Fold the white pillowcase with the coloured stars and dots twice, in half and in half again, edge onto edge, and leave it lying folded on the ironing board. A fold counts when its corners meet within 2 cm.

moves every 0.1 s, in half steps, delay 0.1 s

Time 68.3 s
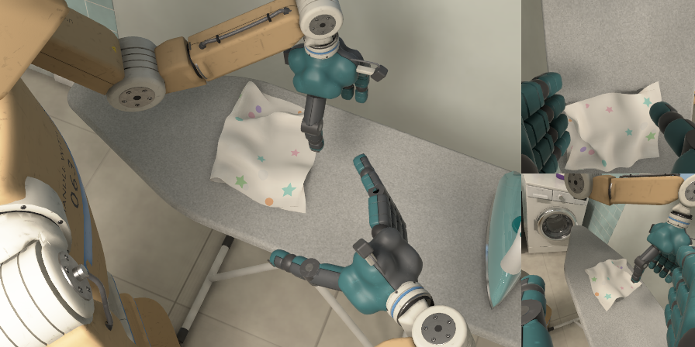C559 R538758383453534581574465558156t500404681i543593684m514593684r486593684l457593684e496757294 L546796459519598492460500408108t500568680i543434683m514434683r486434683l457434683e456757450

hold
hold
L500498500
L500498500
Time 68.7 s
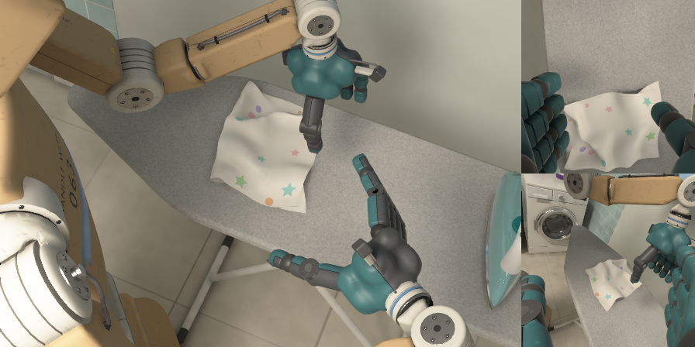C559 R538758382453534581574465557156t500404681i543593684m514593684r486593684l457593684e496757294 L546796459519598492460500408110t500569680i543433683m514433683r486433683l457433683e456757449

hold
hold
L474522478490498510500t500497500i500503500m500503500r500503500l500503500
L452546454479498522500t500491500i500509500m500509500r500509500l500509500
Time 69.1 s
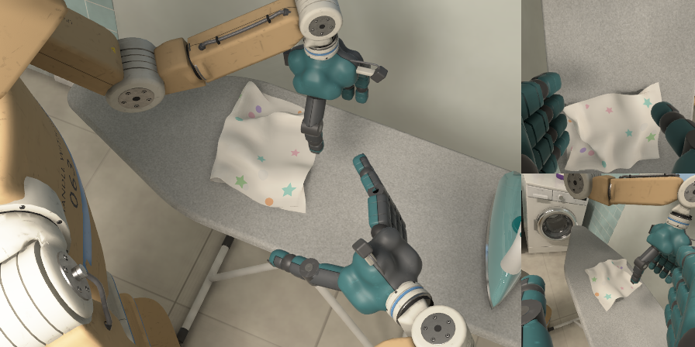C559 R538758383453534581574465557156t500404681i543593684m514593684r486593684l457593684e496757294 L547796458519598492460500408110t500569680i543433683m514433683r486433683l457433683e456757449

L442558444475498526500t500488500i500512500m500512500r500512500l500512500
L443556443475498526500t500488500i500512500m500512500r500512500l500512500
L440558443475496526500t500488500i500512500m500512500r500512500l500512500
L443556445475498524500t500488500i500512500m500512500r500512500l500512500
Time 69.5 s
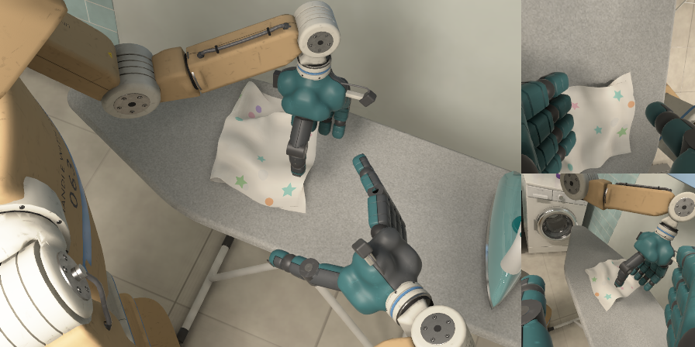C559 R538758382453534581574465557156t500404681i543593684m514593684r486593684l457593684e496757294 L536808447502597476464478409090t500560680i543444683m514444683r486444683l457444683e454759447

L450556450476498522500t500488500i500512500m500512500r500512500l500512500
L457558458481498518500t500488500i500512500m500512500r500512500l500512500
L468558469490498510500t500488500i500512500m500512500r500512500l500512500
L479556482t500488500i500512500m500512500r500512500l500512500
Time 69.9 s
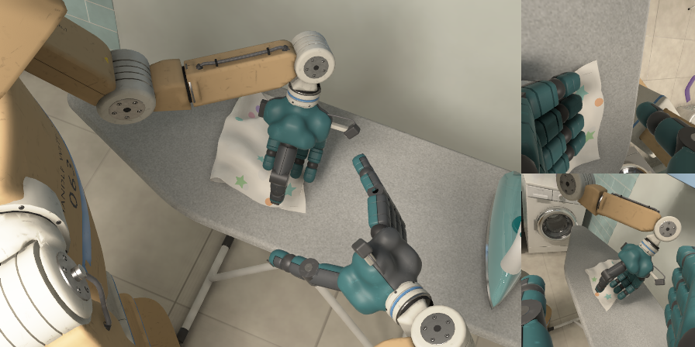C559 R538758383453534581574465557156t500404681i543593684m514593684r486593684l457593684e496757294 L526821435487591460471458414064t500548680i543458683m514458683r486458683l457458683e452760445

L489540492500500500500t500488500i500512500m500512500r500512500l500512500
L494524498t500488500i500505500m500505500r500505500l500505500
L495512496498500499500t500495500i500505500m500505500r500505500l500505500
L492508491498502499500t500495500
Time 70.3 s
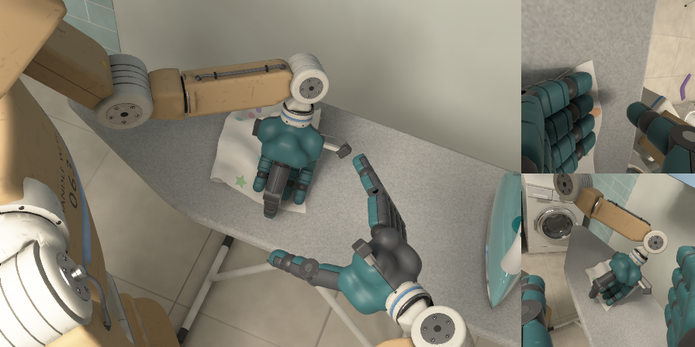C559 R538758382453534581574465557156t500404681i543593684m514593684r486593684l457593684e496757294 L523830432486590459472456415037t500535681i543472683m514472683r486472683l457472683e451761444

L486508479496504502500t500498499i500501500m500501500r500501500l500501500
L478506469493504502500t500492498i500502500m500502500r500502500l500502500
L475506464492504504500t500499499i500499500m500499500r500499500l500499500
L475504464492504504500t500495499i500501500m500501500r500501500l500501500
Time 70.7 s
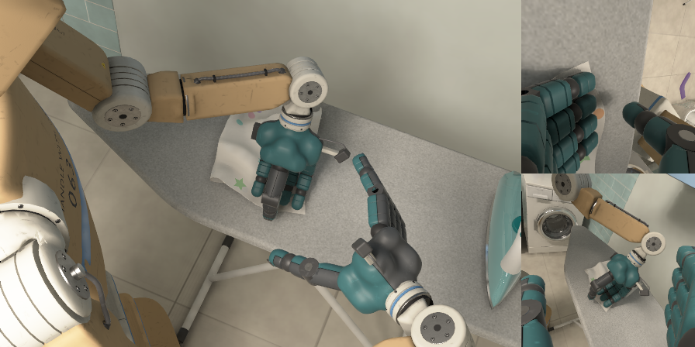C559 R538758383453534581574465557156t500404681i543593684m514593684r486593684l457593684e496757294 L522831429485589457470454416029t500530680i543475683m514475683r486475683l457475683e450763441

L477500468492504504500t500500501i500498501m500498501r500498501l500498501
L478494473493504502500t500498500i500500501m500500501r500500501l500500501
L486478485t500494499i500502500m500502500r500502500l500502500
L497460500t500504500i500496500m500495500r500496500l500496500
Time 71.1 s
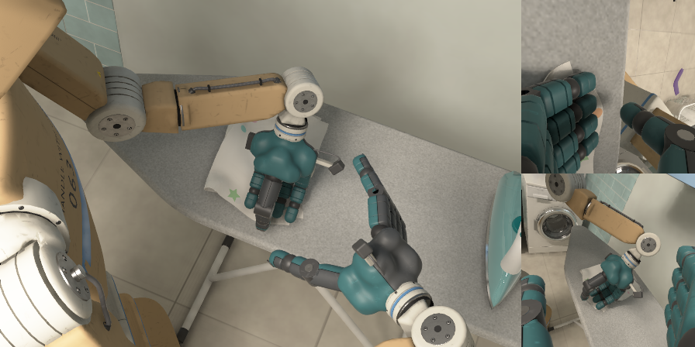C559 R538758382453534581574465557156t500404681i543593684m514593684r486593684l457593684e496757294 L519831423483587454469451419029t500529680i543475683m514475683r486475683l457475683e448764439

L512448524503502492500t500510501i500489500m500489500r500489500l500489500
L525444544508502483500t500517501i500484500m500484500r500484500l500484500
L537444557512500477500t500519501i500482500m500482500r500482500l500482500
L542446564515500474500t500521500i500482500m500482500r500482500l500482500
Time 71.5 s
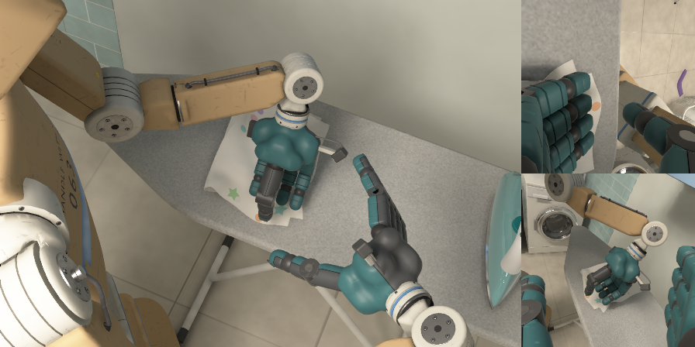C559 R538758383453534581574465558156t500404681i543593684m514593684r486593684l457593684e496757294 L522820429490590458464457417048t500537680i543463683m514463683r486463683l457463683e448764441

L547444567514502471500t500521500i500482500m500482500r500482500l500482500
L548442566517500470500t500502500i500501500m500501500r500501500l500501500
L551440563522498477500t500502500i500501500m500501500r500501500l500501500
L550440557528496483500t500505500i500497500m500497500r500497500l500497500
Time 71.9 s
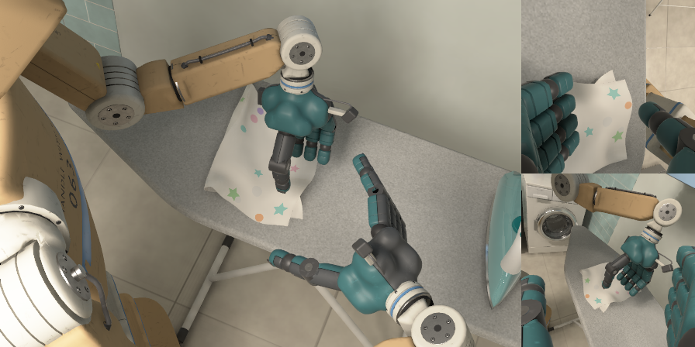C559 R538758383453534581574465557156t500404681i543593684m514593684r486593684l457593684e496757294 L533809443509595470457476413077t500553681i543450684m514450684r486450684l457450684e449763446

L554436555531494486500t500512500i500488500m500488500r500488500l500488500
L550438547530492487500t500517500i500483500m500483500r500483500l500483500
L530460530520494493500
Li500493500m500493500r500493500l500493500
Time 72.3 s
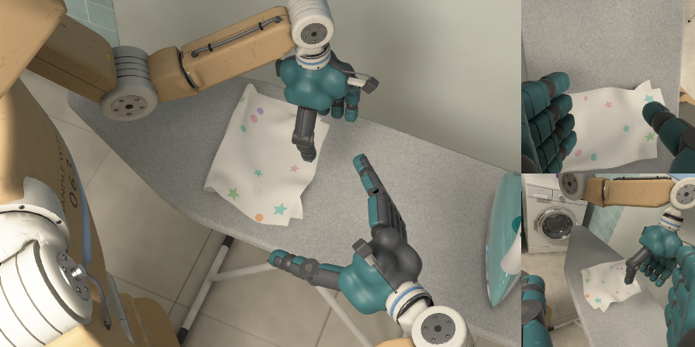C559 R538758382453534581574465557156t500404681i543593684m514593684r486593684l457593684e496757294 L544798454518598488460496409094t500560681i543441684m514441684r486441684l457441684e454759447

hold
hold
hold
hold
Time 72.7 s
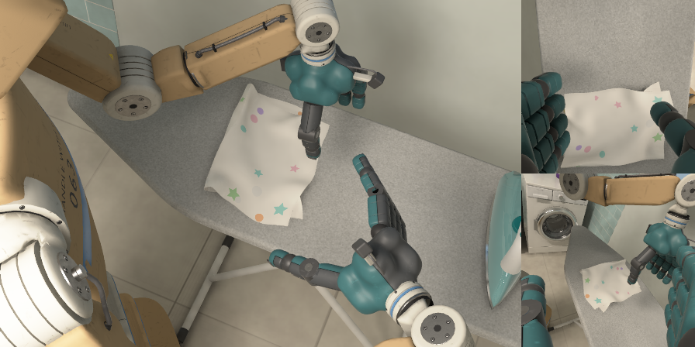C559 R538758383453534581574465558156t500404681i543593684m514593684r486593684l457593684e496757294 L545796455519598492461500408109t500569681i543434684m514434684r486434684l457434684e455758446

L497520468488500503500t500495500i500505500m500505500r500505500l500505500
L498544436476498509500t500490500i500510500m500510500r500510500l500510500
L496556422472498511500t500489500i500511500m500511500r500511500l500511500
L496552425473498510500t500489500i500511500m500511500r500511500l500511500
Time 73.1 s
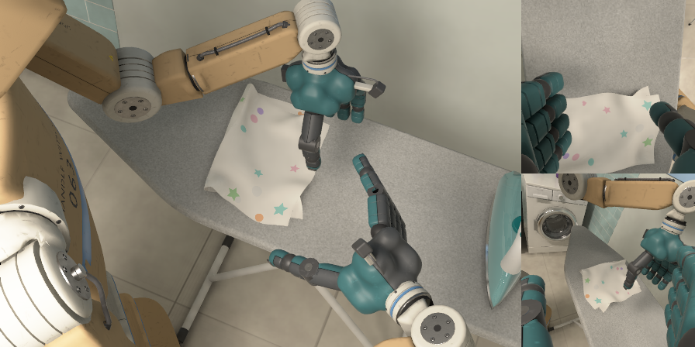C559 R538758383453534581574465557156t500404681i543593684m514593684r486593684l457593684e496757294 L545803446515597481462488408098t500564681i543440684m514440684r486440684l457440684e456758444

L495552424471498508500t500489500i500511500m500511500r500511500l500511500
L493552425471496508500t500489500i500512500m500512500r500512500l500512500
L491554436474496508500t500489500i500512500m500512500r500512500l500512500
L488556446481498506500t500489500i500512500m500512500r500512500l500512500
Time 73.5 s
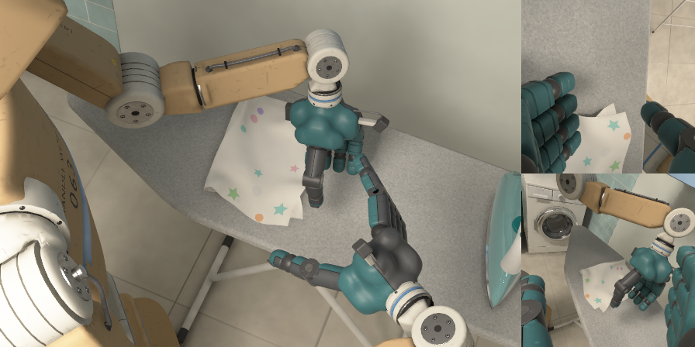C559 R538758382453534581574465557156t500404681i543593684m514593684r486593684l457593684e496757294 L545813431509593464464469412077t500554681i543452684m514452684r486452684l457452684e457758442

L487556460489500502500t500488500i500512500m500512500r500512500l500512500
L485550476496500499500t500488500i500513500m500513500r500513500l500513500
L489536492t500488500i500511500m500511500r500511500l500511500
L493522500t500487500i500506500m500506500r500506500l500506500
